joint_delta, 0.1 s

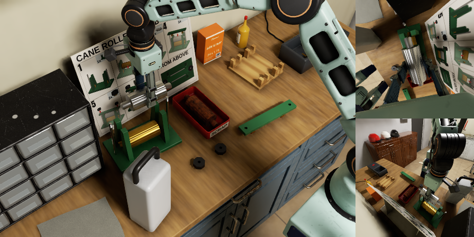R joints 6 47 34 74 -26 67 -49, 608 145 1038, -1 0 -100, 98 -19 -1, 48. Torso joints 430. Base. Camera -9 616 1876, 45 -44 -77, -68 -73 1

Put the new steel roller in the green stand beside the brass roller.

R472519493486495491521490
